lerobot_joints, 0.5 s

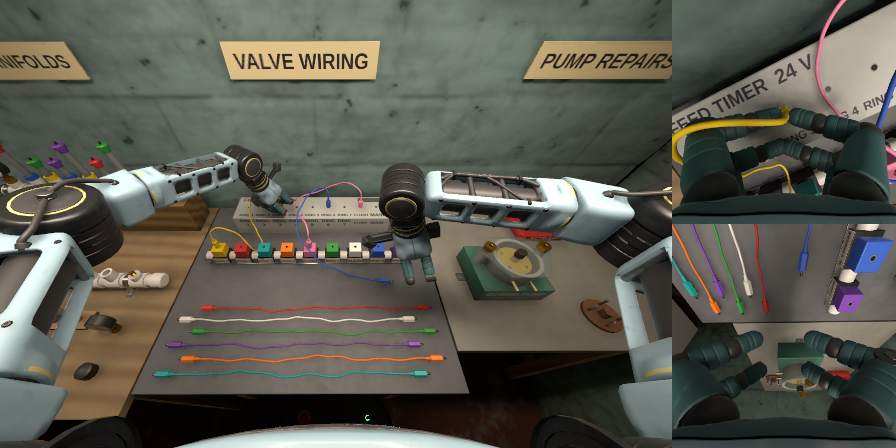R joints 91 40 -94 118 84 -106 77, 393 -177 157, 0 -34 -94, 100 0 0, 35, tips 19 -26 110, 19 25 109, -19 25 110, -19 -25 110. L joints 89 30 -106 64 94 -57 97, 645 186 83, 28 -14 -95, -44 -90 0, 3, tips 19 11 107, 19 -9 108, -19 -5 109, -19 4 109. Torso joints 693. Base. Head 0 49. Camera 129 -1 591, 66 0 -75, 0 -100 0
{"right_j1.pos": 91.1, "right_j2.pos": 40.2, "right_j3.pos": -94.3, "right_j4.pos": 117.5, "right_j5.pos": 84.4, "right_j6.pos": -105.9, "right_j7.pos": 77.0, "right_grip.pos": 31, "right_thumb_x.pos": 18.6, "right_thumb_y.pos": -25.8, "right_thumb_z.pos": 110.1, "right_index_x.pos": 18.6, "right_index_y.pos": 25.2, "right_index_z.pos": 109.5, "right_middle_x.pos": -18.6, "right_middle_y.pos": 25.4, "right_middle_z.pos": 109.9, "right_ring_x.pos": -18.6, "right_ring_y.pos": -25.4, "right_ring_z.pos": 110.0, "left_j1.pos": 88.7, "left_j2.pos": 30.5, "left_j3.pos": -105.7, "left_j4.pos": 63.7, "left_j5.pos": 94.2, "left_j6.pos": -56.7, "left_j7.pos": 97.4, "left_grip.pos": 3, "left_thumb_x.pos": 18.5, "left_thumb_y.pos": 10.6, "left_thumb_z.pos": 107.3, "left_index_x.pos": 18.6, "left_index_y.pos": -8.8, "left_index_z.pos": 107.6, "left_middle_x.pos": -18.6, "left_middle_y.pos": -4.5, "left_middle_z.pos": 109.0, "left_ring_x.pos": -18.6, "left_ring_y.pos": 4.5, "left_ring_z.pos": 108.7, "t1.pos": 693.4, "forward.pos": 0.0, "left.pos": 0.0, "turn_left.pos": 0.0, "pan.pos": -0.1, "tilt.pos": 48.7}

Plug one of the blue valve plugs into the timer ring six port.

{"right_j1.pos": 91.1, "right_j2.pos": 39.7, "right_j3.pos": -94.3, "right_j4.pos": 116.4, "right_j5.pos": 84.5, "right_j6.pos": -105.9, "right_j7.pos": 76.3, "right_grip.pos": 31, "right_thumb_x.pos": 18.6, "right_thumb_y.pos": -26.5, "right_thumb_z.pos": 110.2, "right_index_x.pos": 18.6, "right_index_y.pos": 25.6, "right_index_z.pos": 109.4, "right_middle_x.pos": -18.6, "right_middle_y.pos": 24.9, "right_middle_z.pos": 109.5, "right_ring_x.pos": -18.6, "right_ring_y.pos": -25.7, "right_ring_z.pos": 110.2, "left_j1.pos": 86.4, "left_j2.pos": 28.8, "left_j3.pos": -105.5, "left_j4.pos": 60.4, "left_j5.pos": 94.6, "left_j6.pos": -55.8, "left_j7.pos": 95.7, "left_grip.pos": 0, "left_thumb_x.pos": 18.5, "left_thumb_y.pos": -5.9, "left_thumb_z.pos": 93.4, "left_index_x.pos": 18.6, "left_index_y.pos": 13.3, "left_index_z.pos": 83.9, "left_middle_x.pos": -18.6, "left_middle_y.pos": 18.5, "left_middle_z.pos": 80.0, "left_ring_x.pos": -18.6, "left_ring_y.pos": -18.7, "left_ring_z.pos": 80.6, "t1.pos": 692.0, "forward.pos": 0.0, "left.pos": 0.0, "turn_left.pos": 0.0, "pan.pos": -0.1, "tilt.pos": 48.7}
